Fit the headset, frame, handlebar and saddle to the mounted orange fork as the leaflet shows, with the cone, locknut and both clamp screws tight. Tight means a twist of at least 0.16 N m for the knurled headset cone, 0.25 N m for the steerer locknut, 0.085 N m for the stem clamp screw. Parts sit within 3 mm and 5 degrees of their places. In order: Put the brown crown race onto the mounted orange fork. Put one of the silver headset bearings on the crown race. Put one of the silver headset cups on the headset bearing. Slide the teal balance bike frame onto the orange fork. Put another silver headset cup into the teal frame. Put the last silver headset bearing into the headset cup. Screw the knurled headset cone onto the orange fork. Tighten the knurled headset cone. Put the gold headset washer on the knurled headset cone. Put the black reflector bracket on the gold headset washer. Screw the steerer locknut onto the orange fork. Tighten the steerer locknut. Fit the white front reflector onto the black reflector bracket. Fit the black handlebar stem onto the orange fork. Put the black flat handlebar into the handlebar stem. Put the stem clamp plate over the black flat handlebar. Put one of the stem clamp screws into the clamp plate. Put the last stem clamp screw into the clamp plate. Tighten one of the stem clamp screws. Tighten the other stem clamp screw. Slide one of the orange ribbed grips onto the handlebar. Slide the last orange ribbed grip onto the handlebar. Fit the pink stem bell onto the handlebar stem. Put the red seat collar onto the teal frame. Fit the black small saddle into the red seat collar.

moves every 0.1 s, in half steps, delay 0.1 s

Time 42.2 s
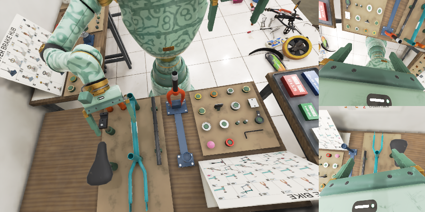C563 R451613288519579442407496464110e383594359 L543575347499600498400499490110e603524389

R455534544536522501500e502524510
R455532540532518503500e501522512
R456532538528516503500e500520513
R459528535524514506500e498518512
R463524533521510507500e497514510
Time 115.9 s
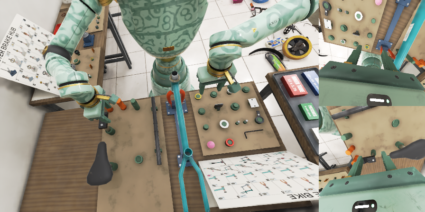C563 R432631309498600502511502401054e385597359 L536630324500600498401500484057e595562363

L555592472498478499500
L552592473498478499500
L550588474497478501500
L546584477497480501500
L541576478497482501500
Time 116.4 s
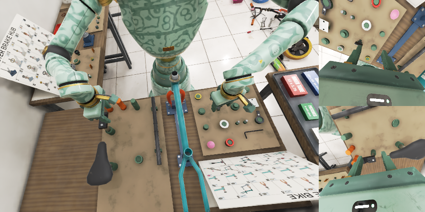C563 R432631309498600502511502401054e385597359 L551654317500600498407500464057e599576366

L538572479498482499500
L538576479498482499500
L537582481497484501500
L525578486499488502500
L514566491
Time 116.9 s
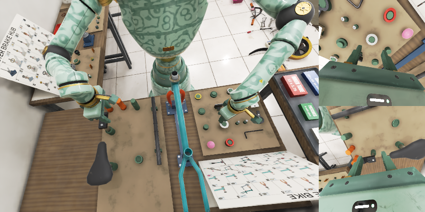C563 R432631309498600502511502401054e385597359 L562675312501600498413500450057e597588367

L503536495498498499500
L498510499
L497500501
hold
hold
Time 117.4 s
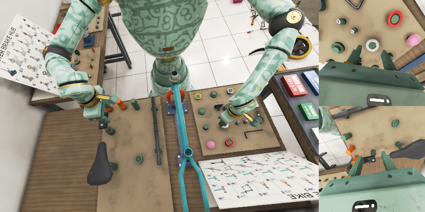C563 R432631309498600502511502401054e385597359 L563682311501600498414500449057e595594367

hold
L498520499
L498542499499500502500
L498550499
L501540498
L500522500
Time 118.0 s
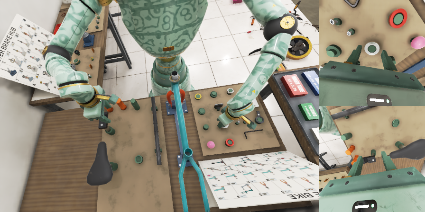C563 R432631309498600502511502401054e385597359 L562689311500600498414499449057e592598367

hold
hold
L500498500500500500460
L500498500500500500460
L500498500500500500460
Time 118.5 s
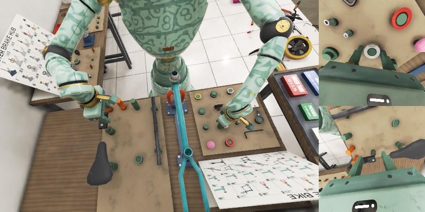C563 R432631309498600502511502401054e385597359 L562692311500600498414499449043e590600367

L500498500500500500490
L500498500500500500490
L499498502500500500490
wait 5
L500482500
L500464500
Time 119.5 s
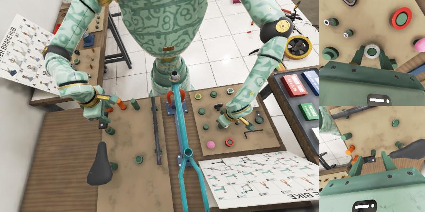C563 R432631309498600502511502401054e385597359 L562692311500600498414499449043e590600367

L500452500
L499450502
L500464500
hold
hold
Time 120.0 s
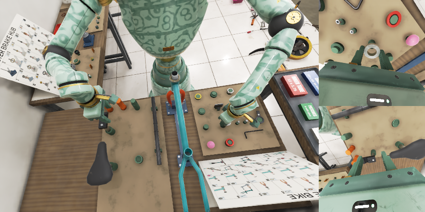C563 R432631309498600502511502401054e385597359 L562682311500600498414499449043e595594367

hold
L482470509496502498500
L466438518494506499500e521460499
L456414524494508499500e522446498
L449406528496508498500e516444495
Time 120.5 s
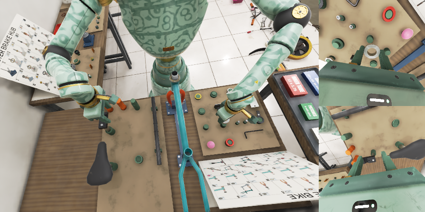C563 R432631309498600502511502401054e385597359 L558674313501600495413498451043e597590367

L447404529495508497500e508446493
L447404529495510497500e505446494
L447402529495510497500e498444490
L446404530495510497500e491442486
L444406530495510497500
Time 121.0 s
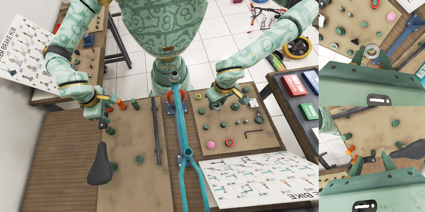C563 R432631309498600502511502401054e385597359 L544648320502599489409497459043e599576366

L442406529495510497500
L440406532495510497500
L437408535495510497500
L433414537495510497500
L429422537495510497500
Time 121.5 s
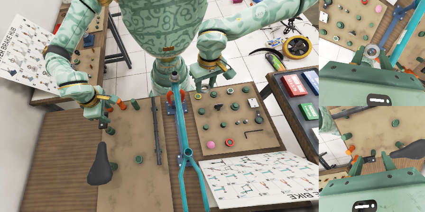C563 R432631309498600502511502401054e385597359 L528625328503598483406497467043e593560362

L432438535495508497500
L435452534495508497500
L428460539495508497500
L419466543495508497500
L432494535496506498500
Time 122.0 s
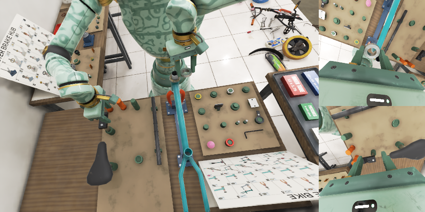C563 R432631309498600502511503401054e385597359 L510611337505597477403499475043e579545358

L456520524498504499500
L481522510
L495508504
hold
hold
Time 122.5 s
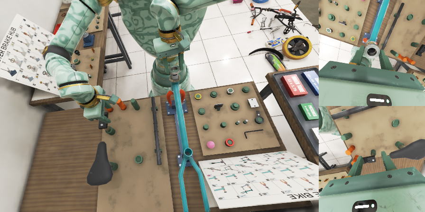C563 R432631309498600502511502401054e385597359 L501613342505597476403499477043e568543355

hold
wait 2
L498506504e500512496
L498514504498502499500
L500516504
L501510503
